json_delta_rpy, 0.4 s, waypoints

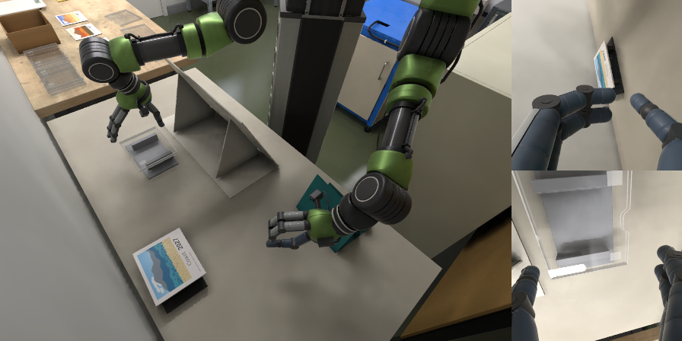R 192 -529 88, 8 -19 -98, 66 -72 20, 126, tips 0 -75 146, 12 74 147, -12 74 147. L 522 -135 125, 4 -95 -32, 5 32 -95, 21, tips 0 47 146, 12 9 131, -12 9 132. Base. Camera 778 -173 654, -63 1 -78, -4 100 5

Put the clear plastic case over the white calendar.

{"right": {"position": {"x": -1.9, "y": -0.1, "z": -47.4}, "rotation": {"roll": 7.6, "pitch": 6.0, "yaw": 0.9}, "thumb": {"thumb_x": 0.0, "thumb_y": 0.5, "thumb_z": 0.2}, "middle": {"middle_x": 0.0, "middle_y": -0.1, "middle_z": 0.1}}, "left": {"position": {"x": 0.1, "y": 0.1, "z": -0.1}, "grip": 0.17, "thumb": {"thumb_x": 0.0, "thumb_y": 0.3, "thumb_z": -0.2}, "index": {"index_x": 0.0, "index_y": 0.3, "index_z": -0.2}, "middle": {"middle_x": 0.0, "middle_y": 0.3, "middle_z": -0.3}}, "base": {"forward": 0.1, "left": 0.0, "turn_left": 0.0}}
